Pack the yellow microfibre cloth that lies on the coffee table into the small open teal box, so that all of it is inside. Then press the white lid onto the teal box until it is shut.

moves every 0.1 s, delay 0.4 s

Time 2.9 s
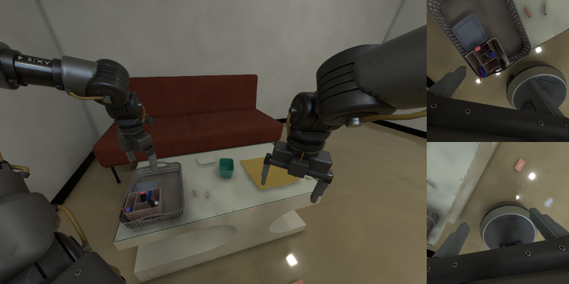C531 R551579315500600500588500453110e572484254 L438586348500600500588500453110e393499307

hold
R503499494
R508496485
R515493472
R522490460e533488470
R526488450e550492465
R529487446e558498461
R531486444e557502457
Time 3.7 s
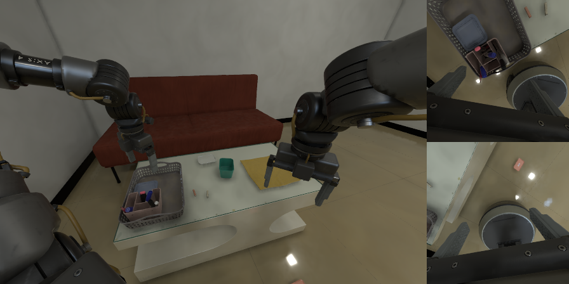C531 R554577310500600500588500453110e575481249 L438586348500600500588500453110e393499307

R531486443e555506455
R530486443e553510454
R530487443e551515454
R530487444e546518452
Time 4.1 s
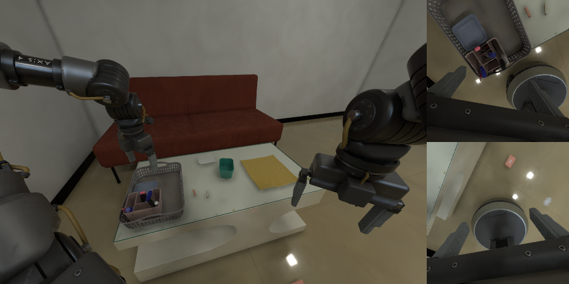C531 R565572289500600501588500453110e596479234 L438586348500600500588500453110e393499307

R529487446e542522454
R524489455e534523463
R518492466e523517472
R511495479
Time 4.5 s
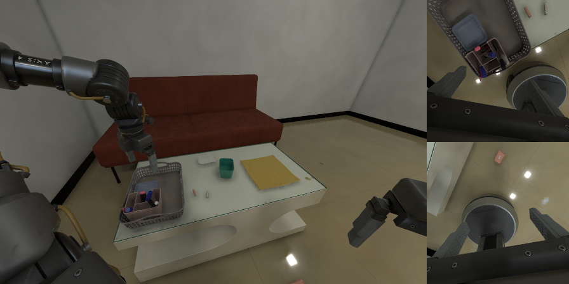C531 R577567267500600501588501453110e617485215 L438586348500600500588500453110e393499308

hold
hold
hold
hold
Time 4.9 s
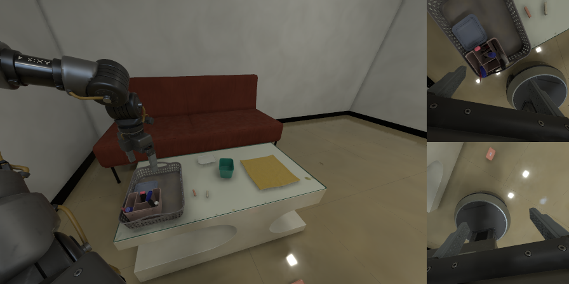C531 R585564253500600501588501453110e627492202 L438586348500600500588500453110e393499308

hold
L499500502501499498500
L498500505501499496500
L497501507502498494500
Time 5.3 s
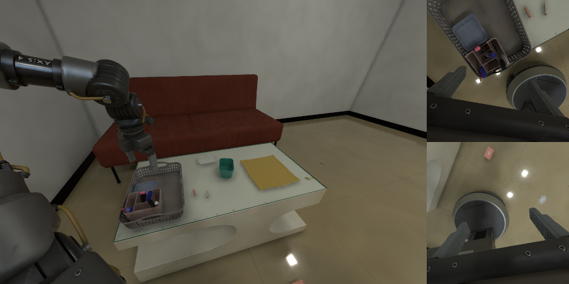C531 R585564253500600500588500453110e627492202 L438586348500600500588500453110e393499308

L497502509502497493500
L497502512503496491500
L496504514503496489500e477522494
L496505516504496487500e474527493
L496507519505496486500e472533495
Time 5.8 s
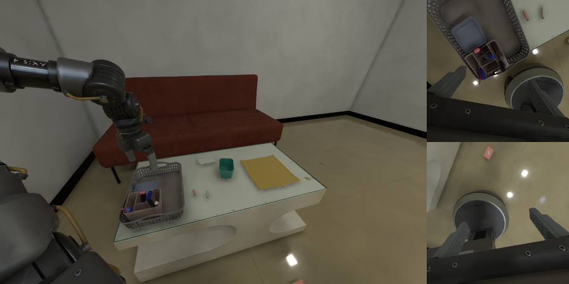C531 R585564253500600500588500453110e627492202 L437586350506600502589496455110e388503306

L498508521505496484500e472539497
L500511522504496483500
L504513524504496482500
L508515526505496482500
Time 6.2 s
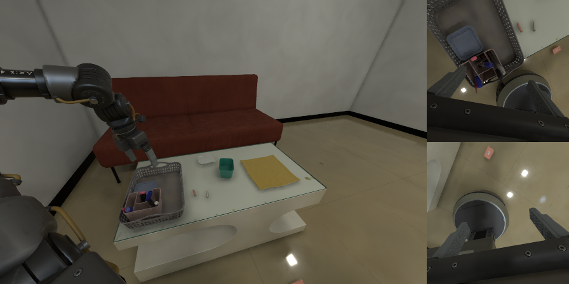C531 R585563253500600500588500453110e627492202 L436587356521597507590483459110e378514304

L514517528505497482500
L520518529505498481500e493562513
L528519530505499481500e499564517
L538519531505500481500e508567523
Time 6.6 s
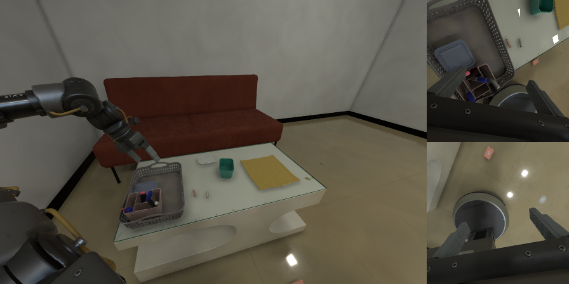C531 R585564253500600500588500453110e628492202 L436592365543589515586465462110e368533305

R500500500 L548517531504501482500e517562528
L559515531504502483500e527558533
L569509529505504484500e536550537
L578505525506506486500e545545539
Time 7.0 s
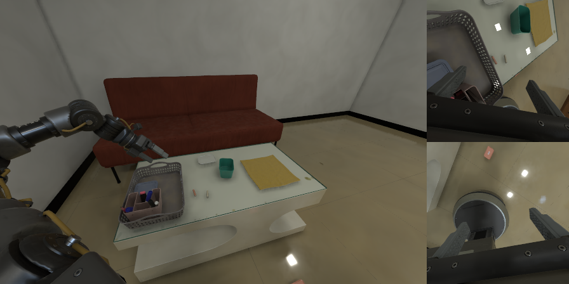C531 R585563253500600500588500453110e627492202 L445599377564574521575446461110e367558311

L587499521507507488500e553536541
L595492516507509489500e561527542
L600485509508510491500e567517541
L603480501508510493500e572507539
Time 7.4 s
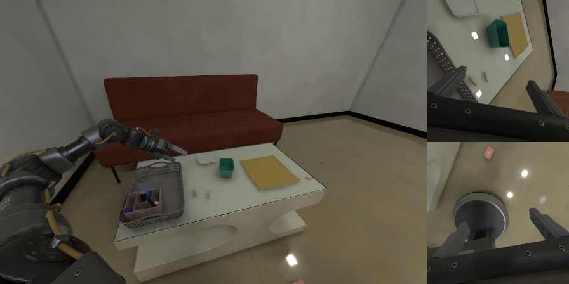C531 R585563253500600500588500453110e627492202 L469604389580556522559433455110e381579326

L605476492508511496500e575496535
L603478482507511500500e577485531
L597484473505511505500e578475526
L587493465502510511500e576467519
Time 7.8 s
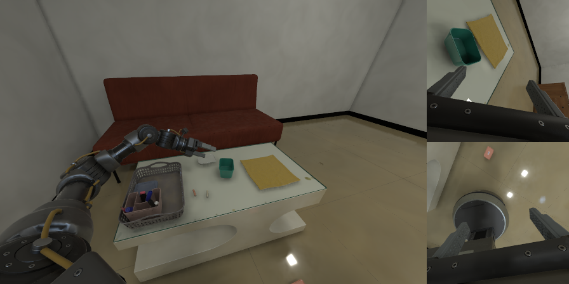C531 R585563253500600500588500453110e627492202 L507601395589542515543431441110e407587342

L571504463499507516500e568459512
L553512466497503520500e562456506
L534517474497500523500e555453501
L520517483499496523500e547455496
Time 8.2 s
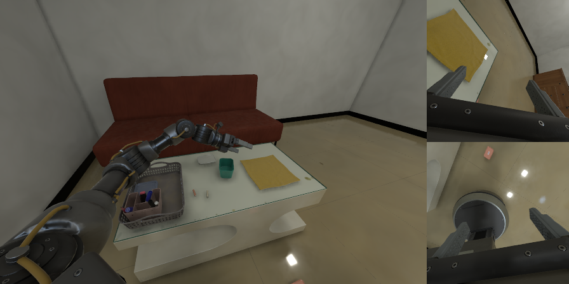C531 R585564253500600500588500453110e627492202 L548593387590544504534437430110e438578353

L510515491502493523500e541457493
L502510498504492521500e537459490
L497504504505491519500e533461488
L494500508506490517500e529462486
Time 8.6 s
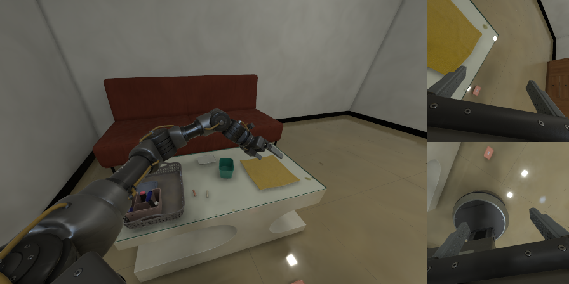C531 R585564253500600500588500453110e627492202 L567598375575567499547446430110e461560355

L493495510507489514500e525467486
L491493511507490512500e521471486
L491491512507491510500e518476487
L491490511507492508500e515480489
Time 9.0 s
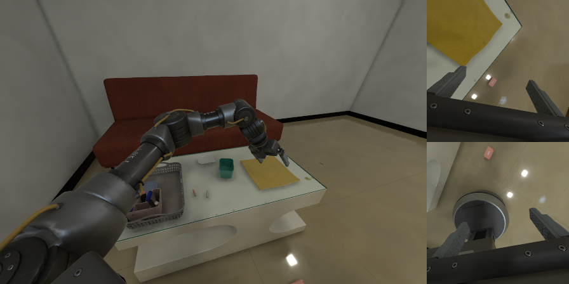C531 R585564253500600500588500453110e627492202 L568602375553584510568466435110e474545350

L493490509506493506500e512485491
L495493507504495504500e509489493
L497496505502497503500
L498498502
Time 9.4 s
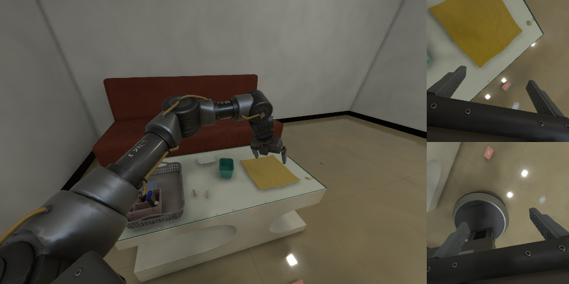C531 R585563253500600500588500453110e627492202 L565599379537590524580483442110e481535345

hold
hold
hold
L501511502500499500460
